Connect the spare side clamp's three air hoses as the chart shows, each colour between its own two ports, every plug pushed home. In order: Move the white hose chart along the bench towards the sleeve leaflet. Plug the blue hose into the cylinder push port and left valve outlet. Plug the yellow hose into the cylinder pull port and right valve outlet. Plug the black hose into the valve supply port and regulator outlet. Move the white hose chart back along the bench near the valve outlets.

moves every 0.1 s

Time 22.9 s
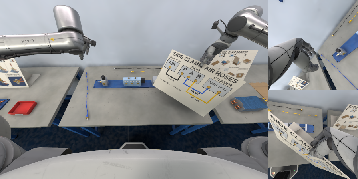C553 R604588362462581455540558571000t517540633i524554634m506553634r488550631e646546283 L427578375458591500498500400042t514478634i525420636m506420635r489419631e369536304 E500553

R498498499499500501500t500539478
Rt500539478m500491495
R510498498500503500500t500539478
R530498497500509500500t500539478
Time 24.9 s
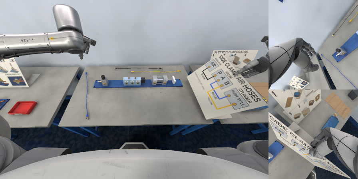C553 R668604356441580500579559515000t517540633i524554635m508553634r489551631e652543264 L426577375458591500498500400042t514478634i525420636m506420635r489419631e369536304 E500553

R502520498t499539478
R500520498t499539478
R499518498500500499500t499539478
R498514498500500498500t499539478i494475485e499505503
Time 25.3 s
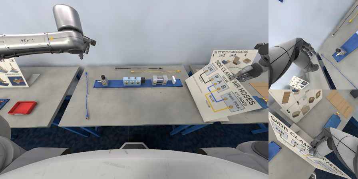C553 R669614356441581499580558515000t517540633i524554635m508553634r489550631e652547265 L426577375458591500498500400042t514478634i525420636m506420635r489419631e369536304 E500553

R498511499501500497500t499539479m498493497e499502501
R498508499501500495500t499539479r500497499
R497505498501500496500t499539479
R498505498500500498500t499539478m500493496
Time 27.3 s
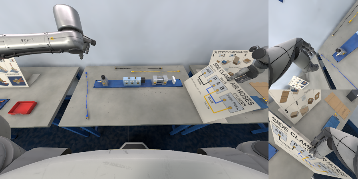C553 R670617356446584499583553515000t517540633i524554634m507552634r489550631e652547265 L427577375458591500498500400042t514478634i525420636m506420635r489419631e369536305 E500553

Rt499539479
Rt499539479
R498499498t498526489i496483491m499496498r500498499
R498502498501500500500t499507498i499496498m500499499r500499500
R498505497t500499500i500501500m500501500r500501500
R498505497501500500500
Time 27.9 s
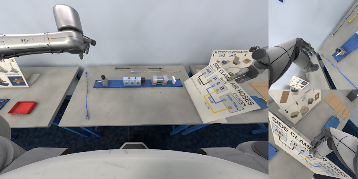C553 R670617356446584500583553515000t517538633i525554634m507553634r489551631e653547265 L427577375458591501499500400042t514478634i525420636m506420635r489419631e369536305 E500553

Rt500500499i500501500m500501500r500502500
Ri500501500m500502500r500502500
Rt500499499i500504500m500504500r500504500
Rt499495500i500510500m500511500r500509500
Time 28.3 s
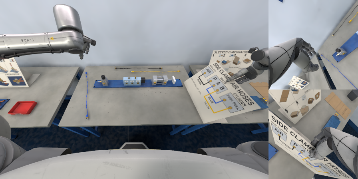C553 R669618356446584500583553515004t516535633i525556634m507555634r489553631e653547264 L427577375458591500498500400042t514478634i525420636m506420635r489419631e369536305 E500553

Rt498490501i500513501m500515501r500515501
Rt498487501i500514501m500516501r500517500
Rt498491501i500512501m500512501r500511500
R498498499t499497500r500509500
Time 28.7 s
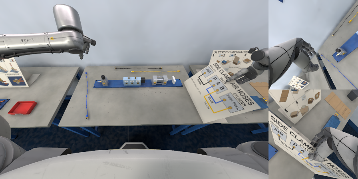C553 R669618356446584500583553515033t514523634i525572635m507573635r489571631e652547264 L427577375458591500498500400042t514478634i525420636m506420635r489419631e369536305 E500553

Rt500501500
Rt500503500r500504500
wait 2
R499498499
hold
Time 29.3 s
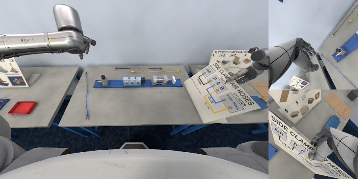C553 R669618356446584500583553515034t514525634i525576636m507576635r488577631e652547264 L426577375458591500499500400042t514478634i525420636m506420635r489419631e369536305 E500553

R501496499
R504490498
R507484498
R510478499
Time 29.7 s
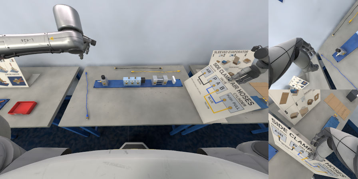C553 R671615356446584500583553515034t514525634i525576636m507576635r488577631e652546264 L427577375458591500498500400042t514478634i525420636m506420635r489419631e369536305 E500553

R511473499
R508467499
R502464501500499499500
R492467505500495497500
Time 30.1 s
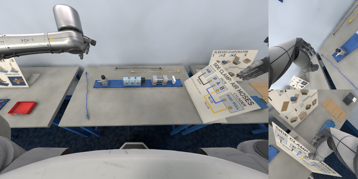C553 R675602356446584500583553516034t514525634i525576636m507576635r488577631e652542265 L426577375458591500498500400042t514478634i525420636m506420635r489419631e369536305 E500553

R482475509501491495500
R475485513501487493500
R471493515501485491500
R469497517501484491500
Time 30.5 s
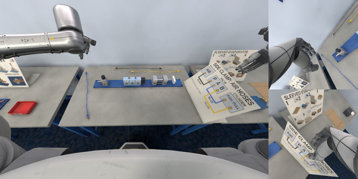C553 R666595362457590492584544531034t514525634i525576636m507576635r488577631e651541268 L426577375458591500499500400042t514478634i525420636m506420635r489419631e369536305 E500553

R469499516501484492500
R469499516501485492500
R469498516501485491500
R469498516501484491500
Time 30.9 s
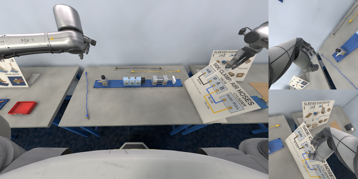C553 R654595369472595484580532551034t514525634i525576636m507576635r488577631e650544273 L427577375458591500498500400042t514478634i525420636m506420635r489419631e369536305 E500553

R469498516502484492500e494506516
R468499515502484492500e493506518
R468498515501485492500e492507519
R469499515501485492500e492506518
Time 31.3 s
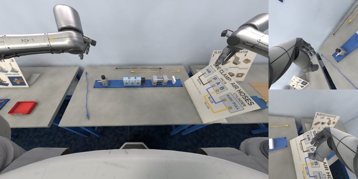C553 R642595376489597481569522569034t514525634i525576636m507576635r488577631e647546279 L427577375458591500499500400042t514478634i525420636m506420635r489419631e369536305 E500553

R469498515502484492500e491508519
R469498515501484491500e490508520
R469499515501485491500
R469499515502485492500
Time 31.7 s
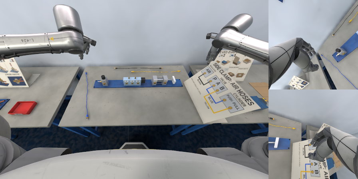C553 R629595384506598482553512584034t514525634i525576636m507576635r488577631e644548287 L427577375458591500499500400042t514478634i525420636m506420635r489419631e369536304 E500553

R469499515502484492500
R470499514501484491500
R470499514501485491500
R470499514501485492500
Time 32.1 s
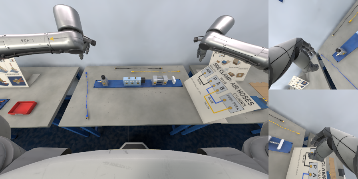C553 R617595391523596487532505594034t514525634i525576636m507576635r488577631e639551294 L427577375458591500498500400042t514478634i525420636m506420635r489419631e369536304 E500553

R470499514502484492500
R470499513502485492500
R473500512501486492500
R478499510501489494500
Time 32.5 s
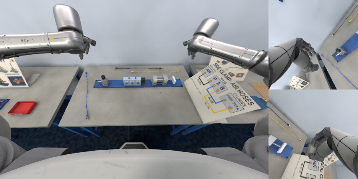C553 R605595398537593495511501599034t514525634i525576636m507576635r488577631e634554301 L427577375458591500498500400042t514478634i525420636m506420635r489419631e369536304 E500553

R484499507501492496500
R490499504501494497500
R494499502501496498500
hold
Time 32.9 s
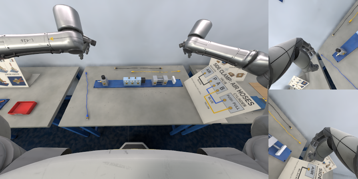C553 R601595401542591500501500600034t514525634i525576636m507576635r488577631e632554304 L427577375458591500498500400042t514478634i525420636m506420635r489419631e369536304 E500553

hold
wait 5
R500499499i500501500
Rt499495501i499507501m499494496r500497499
Rt497483502i497520502m499478481r500483490
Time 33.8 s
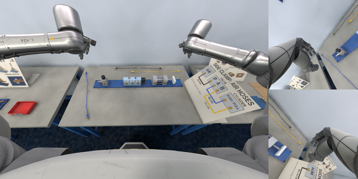C553 R601595401542591500501500600037t514523635i524581636m506572633r488575630e632554304 L427577375458591500498500400042t514478634i525420636m506420635r489419631e369536304 E500553

Rt495472501i495529500m499473463r500469471
Rt495471498i494526498m501480454r500471450
Rt497481497i494516497m501492470r501485456
Ri497507498m501500485
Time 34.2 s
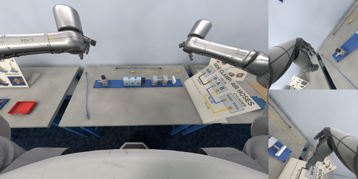C553 R601595401542591500501500600071t509492634i517611635m506546585r489542578e632554304 L427577375458591500498500400042t514478634i525420636m506420635r489419631e369536304 E500553

Rm500500494r501501490
Rr500501495
Rm500500498 B501500501
B504503508
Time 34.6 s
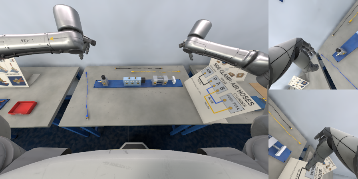C553 R600595401542591500501500600073t509490633i517612634m506547580r489543571e632554303 L427577375458591501498500400042t514478634i525420636m506420635r489419631e369536305 E500553

B510507520
B516511532
B522514543
R496500501 B527518553
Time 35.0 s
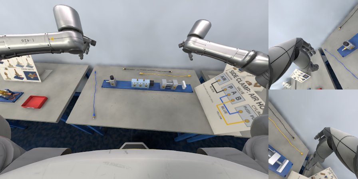C553 R600595402542591500501500600074t509490633i517612634m506547580r489543571e634555300 L426577375458591500499500400042t514478634i525420636m506420635r489419631e371536306 E500553

B532522562
B535525568
B537526573
B537527576
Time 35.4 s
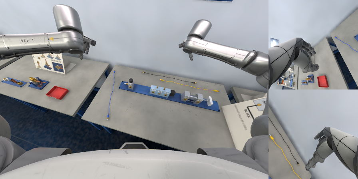C553 R600595401542591500501500600074t509490633i517612634m506547580r489543571e635555297 L426577375458591500499500400042t514478634i525420636m506420635r489419631e373536305 E500553

B538528577
B538527575
B536525572
R500498498500500500500 B533523567
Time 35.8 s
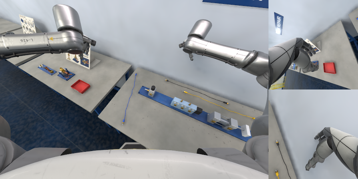C553 R601595401542591500501500600074t509490633i517612634m506547580r489543571e636554297 L427577374458591500498500400042t514478634i525420636m506420635r489419631e373536305 E500553

B529521558
B524517549
B519513539
B514509527
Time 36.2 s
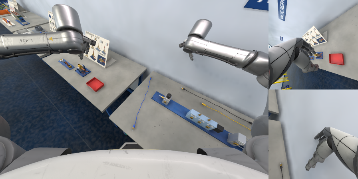C553 R601594401543590499501500600074t509490633i517612634m506547580r489543571e635554301 L427578374458591500498500400042t514478634i525420636m506420635r489419631e371535304 E500553

B508505514
hold
hold
hold
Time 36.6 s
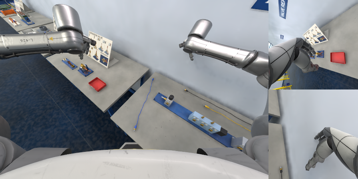C553 R601595401542591500501500600074t509490633i517612634m506547580r489543571e632554304 L427577374458591501498500400042t514478634i525420636m506420635r489419631e369536304 E500553

hold
hold
hold
hold
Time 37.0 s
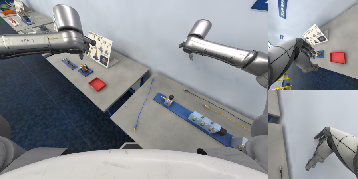C553 R601595401542591500501500600074t509490633i517612634m506547580r489543571e632554304 L427577375458591500499500400042t514478634i525420636m506420635r489419631e370536304 E500553

hold
hold
R497502499500497500500t501505501i500497501
R492507501500494500500t501509501i499493501
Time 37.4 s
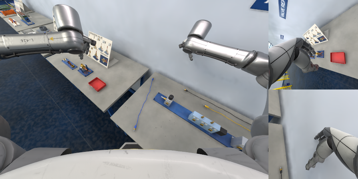C553 R600596402542591501498500600070t509493634i517611635m506547580r489543571e632555304 L427577375458591501499500400042t514478634i525420636m506420635r489419631e369536304 E500553

R487513502500491500500t502511500i500490501
R483517503500488500500t502510500i500490500
R479521504500485500500t502509499i500491500
R477522504501483500500t502509496i500490497
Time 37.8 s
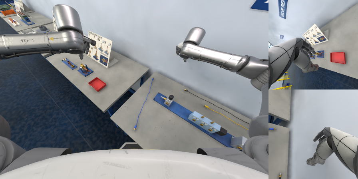C553 R592604404542590509479500598050t511506634i516597635m506547580r489543571e631559304 L427577375458591500498500400042t514478634i525420636m506420635r489419631e369536304 E500553

R477523504501482501500t503510492i500490493
R477524504500482501500t503510490i500490490
R477524504500482500500t502510492i500491491
R477524505500482500500t502510496i500490495
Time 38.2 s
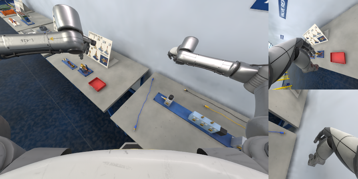C553 R582614407538590519453501588029t515520623i516583624m506547580r489543571e630564305 L427577375458591501498500400042t514478634i525420636m506420635r489419631e369536304 E500553

R477524505501482501500i501490498
R477524505501482501500t501505500i501494500
R478524504500482501500i501495500e490507508
R478524504500482501500t500503500i500496500e490505508
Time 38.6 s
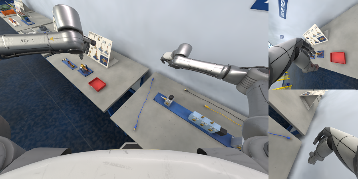C553 R571626410531591529431501573019t516526623i518574624m506547580r489543571e626568307 L427577375458591501498500400042t514478634i525420636m506420635r489419631e369536304 E500553

R479524505501482500500t501504500i500497500
R480525504501483500500t500503499i501491498m500500499r500500499
R483525504500485501500t500501500i500499500m501500500r501500500
R484525503500487501500t500501500m500500501
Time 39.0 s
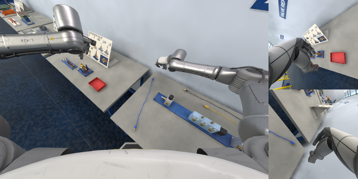C553 R563637413523591536416500554013t516529622i518569623m507547580r489543571e622571311 L427577375458591501498500400042t514478634i525420636m506420635r489419631e369536304 E500553

R485526503500490500500m500500501r500500501
R485528503500493500500
R486530502500494501500
R488531502500494501500
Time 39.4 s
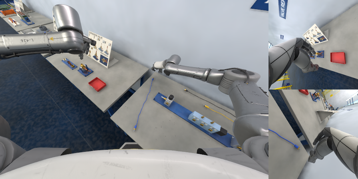C553 R556650415518591537410500544014t516530622i518572624m507547581r489543572e615576314 L427577375458591501498500400042t514478634i525420636m506420635r489419631e369536304 E500553

R489531502501494500500
R490529502501494500500
R492525500500495500500
R493517500500497500500
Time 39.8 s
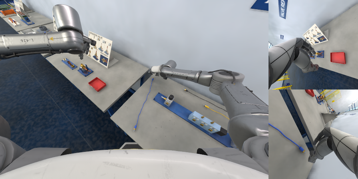C553 R552662416515591539407500537014t516530622i518572624m507547581r489543572e608580317 L427577375458591501498500400042t514478634i525420636m506420635r489419631e369536304 E500553

R496509499
R499502498501499500500
hold
R501498498500500500500
